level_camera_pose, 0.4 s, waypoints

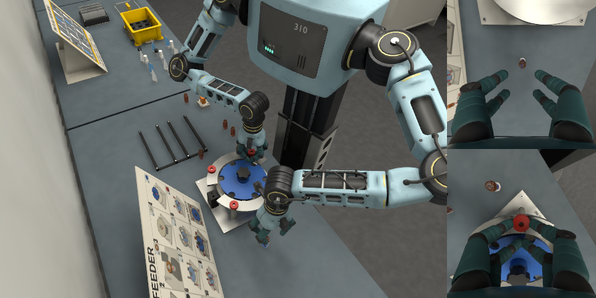R 77 811 668, 0 100 0, 97 0 -24, 21, tips 19 -19 131, 19 18 131, -19 5 130, -19 -5 130. L 113 789 382, 0 100 0, 89 0 46, 40, tips 19 28 131, 19 -29 131, -19 -28 131, -19 28 131. Base. Camera 1753, -1 76 65, 100 2 0
R519703417500600500597500476021t500500500i500500500m500500500r500500500 L528697345500600500589500546040t500500500i500500500m500500500r500500500 B500500500

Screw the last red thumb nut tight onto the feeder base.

R519703417500600500597500474032t500492500i500508500m500511501r500489501
